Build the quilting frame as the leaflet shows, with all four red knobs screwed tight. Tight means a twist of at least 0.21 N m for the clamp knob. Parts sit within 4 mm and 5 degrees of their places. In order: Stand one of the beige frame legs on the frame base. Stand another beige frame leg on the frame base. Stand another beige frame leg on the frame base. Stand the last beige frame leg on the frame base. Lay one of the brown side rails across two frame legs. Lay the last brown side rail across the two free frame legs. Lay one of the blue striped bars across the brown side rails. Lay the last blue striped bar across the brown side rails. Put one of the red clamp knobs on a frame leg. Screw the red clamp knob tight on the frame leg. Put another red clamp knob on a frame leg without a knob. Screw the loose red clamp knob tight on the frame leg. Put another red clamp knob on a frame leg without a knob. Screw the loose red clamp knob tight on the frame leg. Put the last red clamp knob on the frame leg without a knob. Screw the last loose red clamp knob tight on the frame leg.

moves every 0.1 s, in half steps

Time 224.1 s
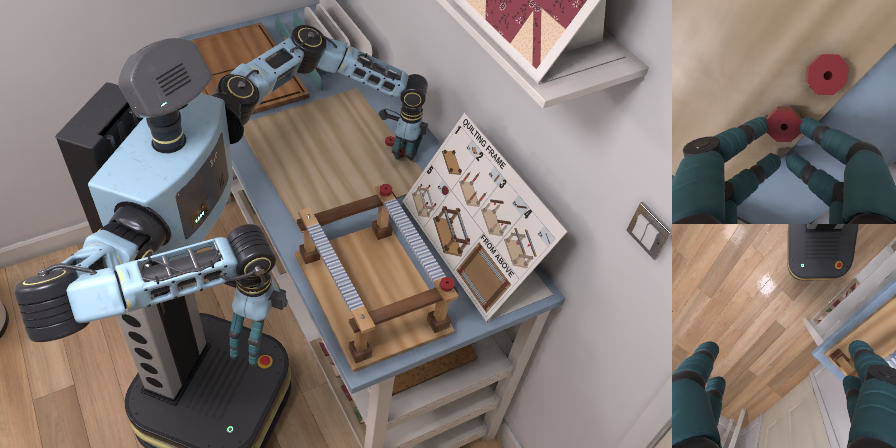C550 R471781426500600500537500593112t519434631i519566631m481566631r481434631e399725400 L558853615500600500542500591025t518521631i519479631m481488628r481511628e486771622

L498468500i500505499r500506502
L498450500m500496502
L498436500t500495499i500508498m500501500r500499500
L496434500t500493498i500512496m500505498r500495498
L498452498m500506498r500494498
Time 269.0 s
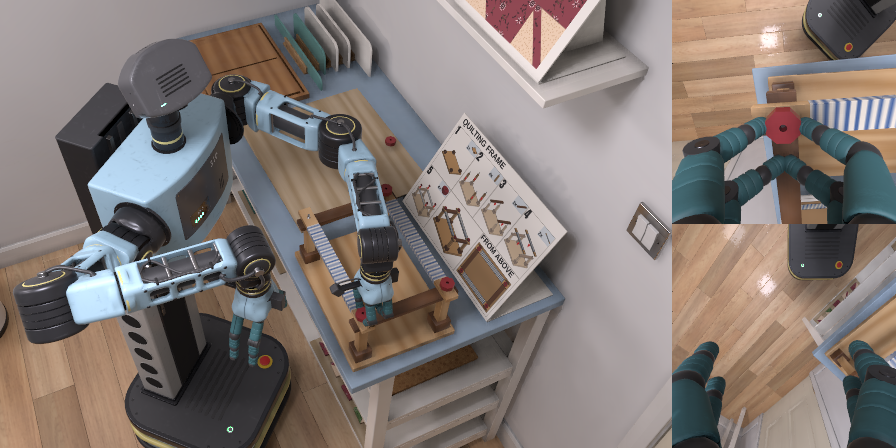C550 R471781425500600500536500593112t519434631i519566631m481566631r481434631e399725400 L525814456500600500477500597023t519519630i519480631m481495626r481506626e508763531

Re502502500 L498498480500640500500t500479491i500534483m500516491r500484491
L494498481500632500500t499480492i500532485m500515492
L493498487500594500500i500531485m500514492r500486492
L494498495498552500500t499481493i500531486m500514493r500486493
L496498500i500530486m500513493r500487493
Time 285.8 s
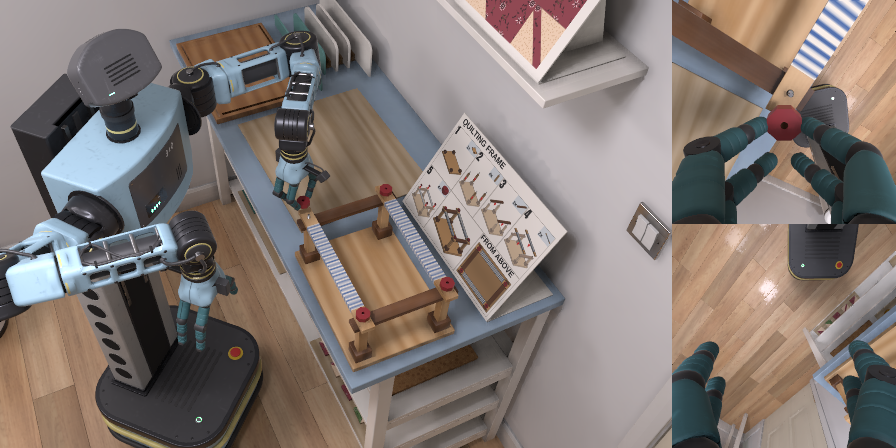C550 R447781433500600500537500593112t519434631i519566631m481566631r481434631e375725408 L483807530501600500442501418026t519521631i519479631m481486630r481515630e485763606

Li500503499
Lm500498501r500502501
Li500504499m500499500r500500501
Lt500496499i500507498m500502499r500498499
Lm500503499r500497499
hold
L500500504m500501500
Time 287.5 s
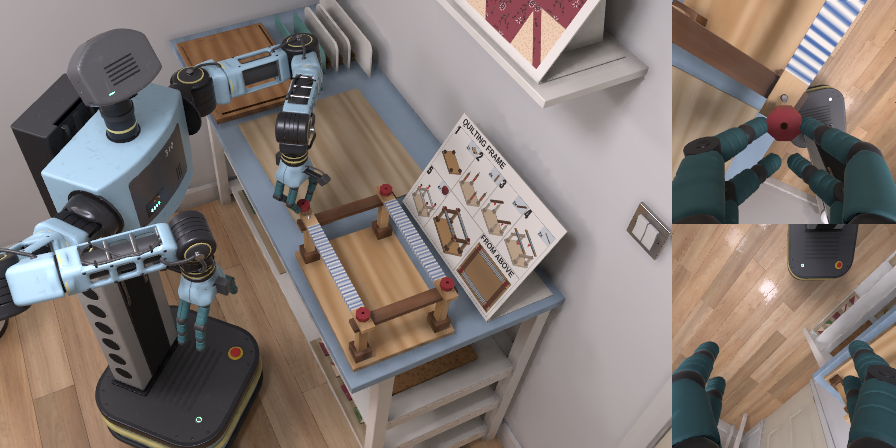C550 R447781433500600500537500593112t519434631i519566631m481566631r481434631e375725408 L484808528500600500443500418025t519520631i519479631m481490628r481511628e486764604

L518516486i500506498m500496501r500504501
L511516491t500497500i500505499m500495502r500505502
L504516496t500498500
L500514500500500498500i500504499m500496501r500504501
L498512502
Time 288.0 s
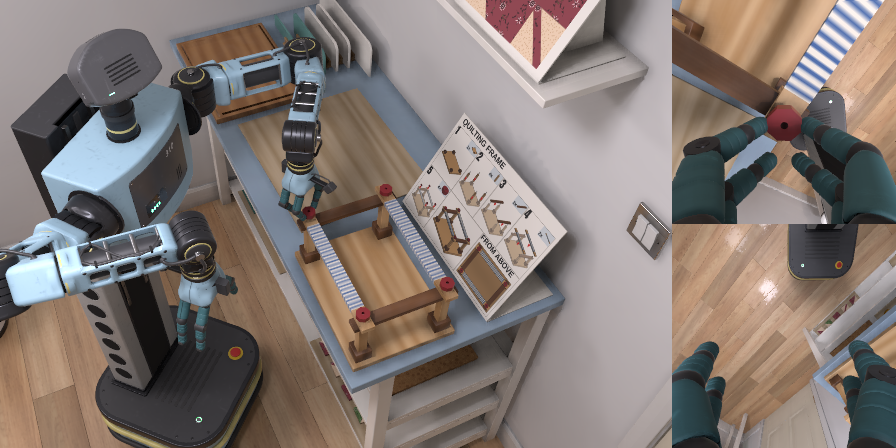C550 R447781433500600500537500593112t519434631i519566631m481566631r481434631e375725408 L487812526500600500443500418026t519521631i519479631m481486630r481516630e487765602

Li500503499
Lt500498499
Lm500499500r500501500
Li500504499
Lt500496499i500508498m500503499r500497499
L500500504500510500500t500492498i500513496m500509497r500491497
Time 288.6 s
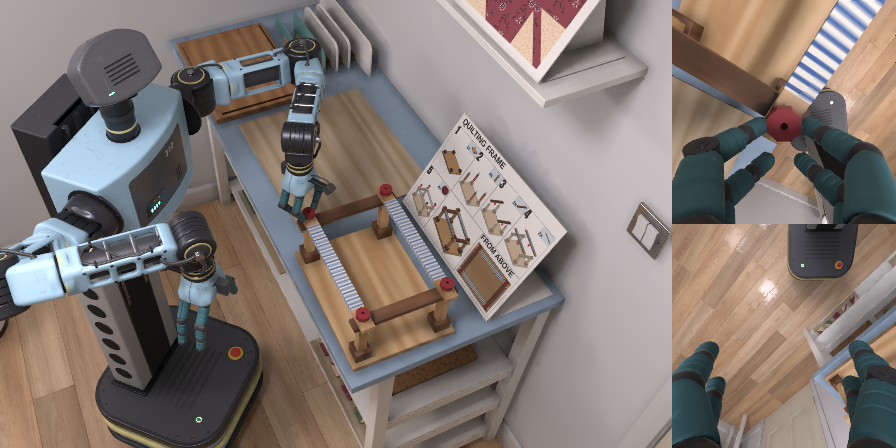C550 R447781433500600500537500593112t519434631i519566631m481566631r481434631e375725408 L487812526501600500442500418026t519521631i519479631m481484630r481517630e487766602

L505500509500552500500t500491497i500515495m500511496r500489496
L511500511500596500500m500508497r500492497e497498510
L519500512500630500500t500493499i500511497m500502500r500498500e497498510
L521500510500642500500t500495499i500509498m500496502r500503502e497498506
L523500507500646500500t500496499i500507498m500494502r500506502e500502502
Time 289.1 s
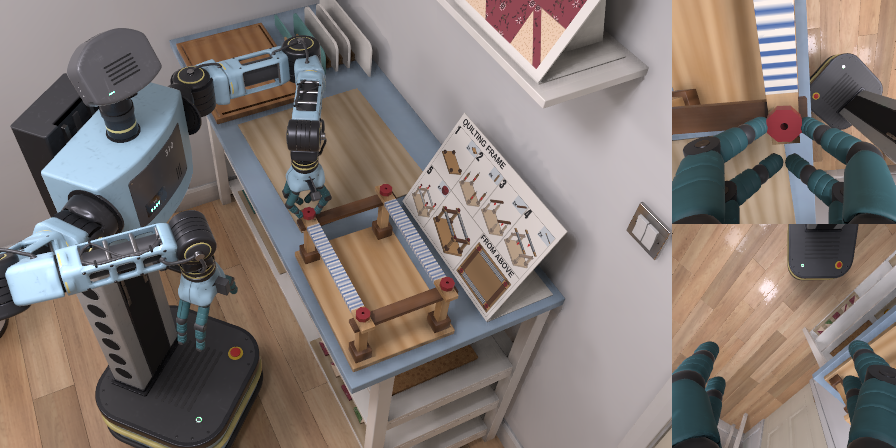C550 R447781433500600500537500593112t519434631i519566631m481566631r481434631e375725408 L490812528500600500402500479025t519521631i519479631m481491628r481510628e486765604

L524500501502646500500t500497499i500506498m500494502r500506502e502502496
L523500494502646500500i500505499m500495502r500505502e505502490
L521500490500646500500t500498499i500504499m500496501r500504501e508502485
L518500486500646500500t500497500e508502483
L514500481500646500500e510502479
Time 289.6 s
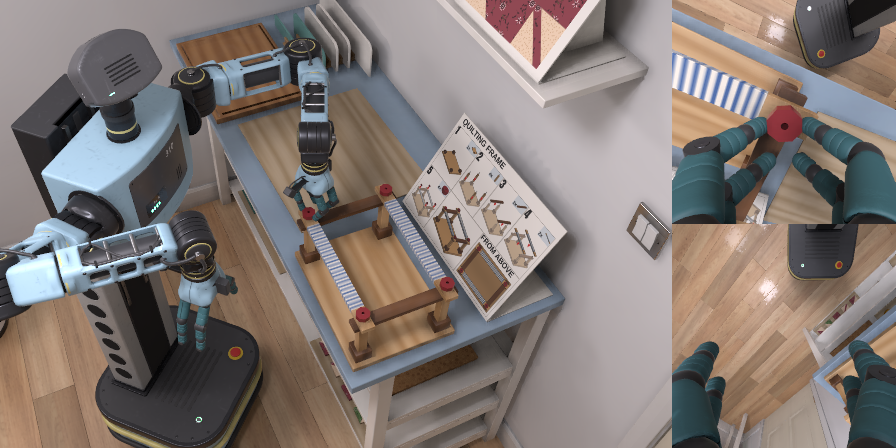C550 R447781433500600500537500593112t519434631i519566631m481566631r481434631e375726408 L495812527500600500434500575026t519522631i519479631m481485630r481516630e487766602

L508500479500646498500t500494499i500508498m500503499r500497499e509502475
L505500476500646498500i500509498m500505499r500495499e511502475
L499500476500646500500i500508498m500503499r500497499e511502475
L495500475500646500500t499496499i501506498m500500501r500501500e511500475
L488500479500646500500t499497499i501505499m500497501r500503501
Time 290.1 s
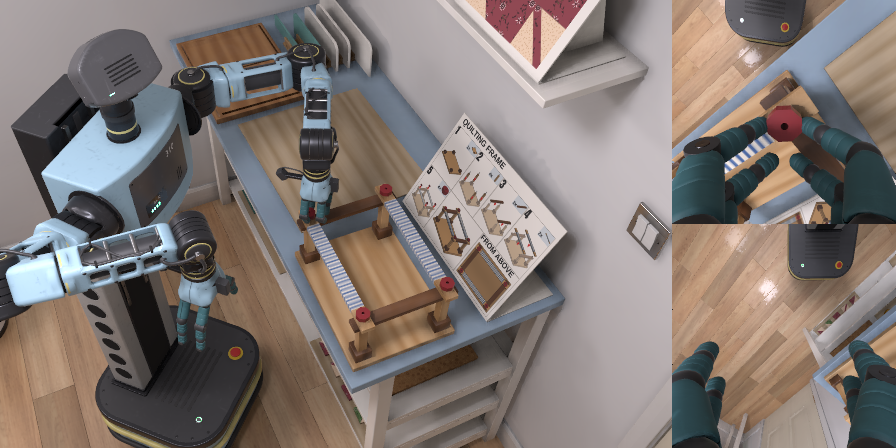C550 R447781433500600500537500593112t519434631i519566631m481566631r481434631e375726408 L496812522500600500524500597025t519521631i519480631m481488629r481513629e489766597

L484500480500646500500i501504499
L480500484500646500500t500497499i501503499m500497500r500503501
L477500487500646500500
L475500493500644500500t500498500m500498501e503500492
L474498497500644500500t500497499i500505499m500501500r500499500e502496496
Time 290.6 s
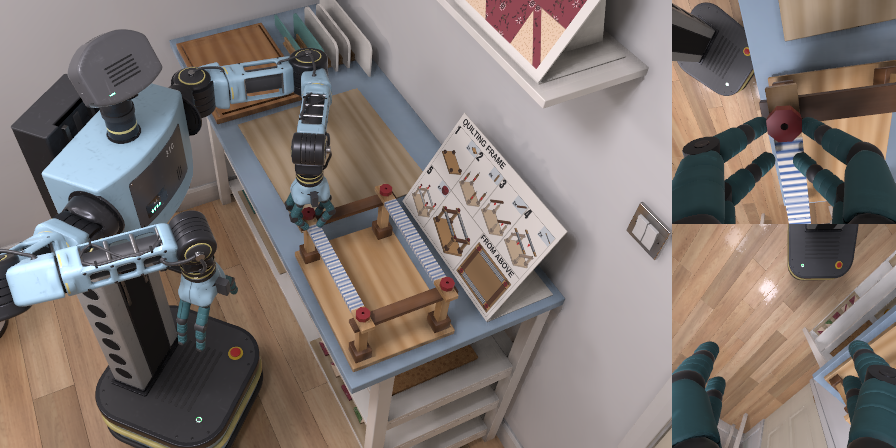C550 R447781433500600500537500593112t519434631i519566631m481566631r481434631e375726408 L492813518500600500599500516026t519522631i519479631m481484630r481517630e490767594

L474498503500646500500t500495499i500508498m500504499r500496499
L475500507500646500500
L476500514500646500500m500503499r500498499
L480500518500644502500t500496499i500506498m500499500r500501500
L483498522500644502500i500505499r500502501e494498521
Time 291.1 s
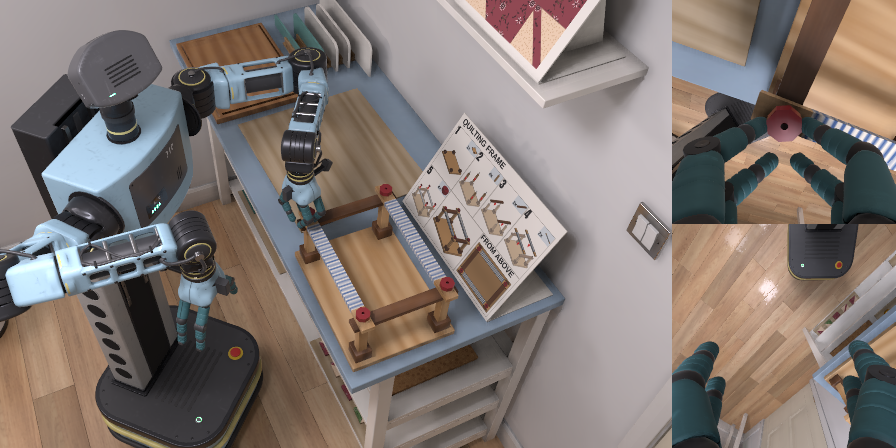C550 R447781433500600500537500593112t519434631i519566631m481566631r481434631e375726408 L487813520500600500562500422026t519521631i519479631m481487629r481514629e490768596

L487498523500636500500t500498500i500503500
L492500517500594500500t500499500i500501500m500501500r500499500
L495500510500550500500t500501500i500499500m500500499r500500499
Lt500503500i500497500m500498500r500502500
Lt500505500i500495500m500493501r500506500
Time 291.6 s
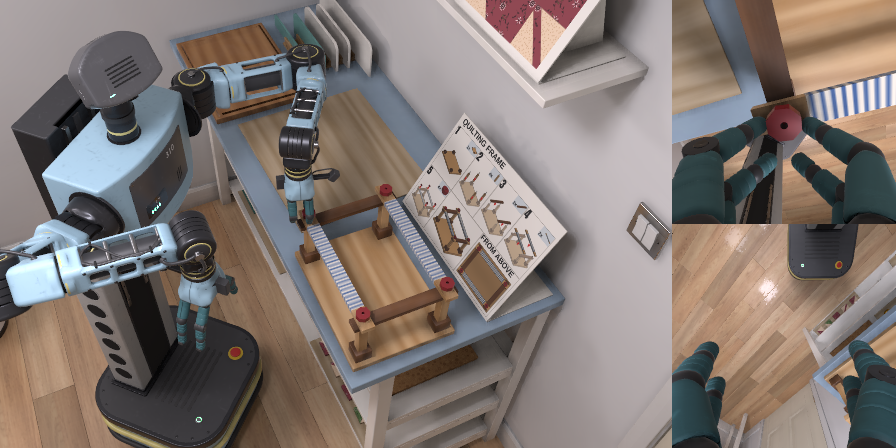C550 R447781433500600500537500593112t519434631i519566631m481566631r481434631e375726408 L486813523500600500514500401030t519523631i519477632m481485629r481516630e488767598

Lt500509499i500491499m500487501r500512501
Lt500505499i500494499m500488501r500511501
Lt500502500m500491501r500509501
Lm500495501
hold
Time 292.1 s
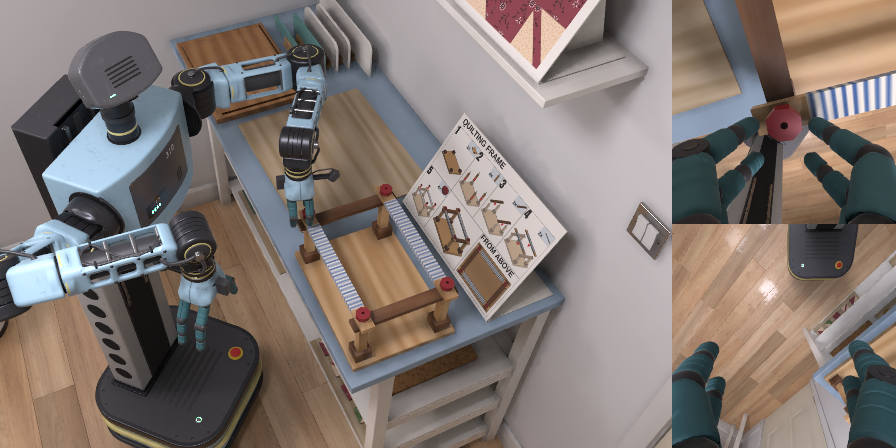C550 R447781433500600500537500593112t519434631i519566631m481566631r481434631e375726408 L486813523500600500514500401042t519529631i519470631m481472631r481528631e488767598

L500498500500488500500
L503498492500446500500i500501500m500499500r500501500
L508498485500400500500
L512500481500368500500
L514500483500354498500e506496481
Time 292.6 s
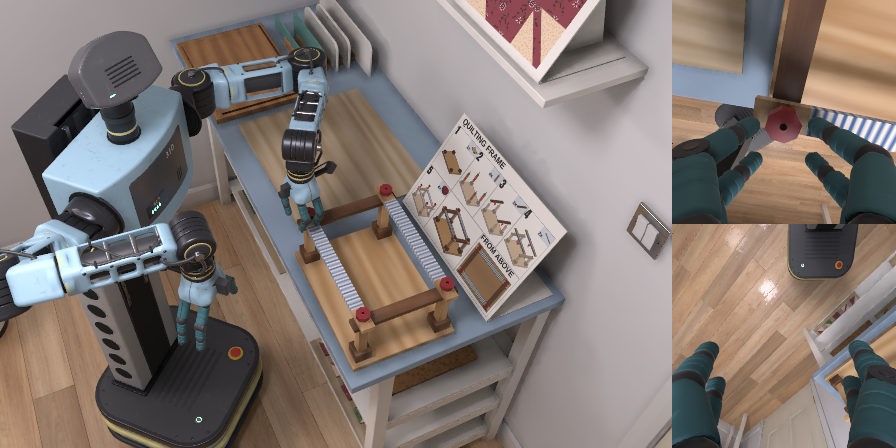C550 R447781433500600500537500593112t519434631i519566631m481566631r481434631e375726408 L488813520500600500565500424042t519529631i519471631m481471631r481529631e489768596

L517500488500352498500e505492489
L519498492500350498500
L521500496500350500500
L522498500498350500500
L521500506498350500500
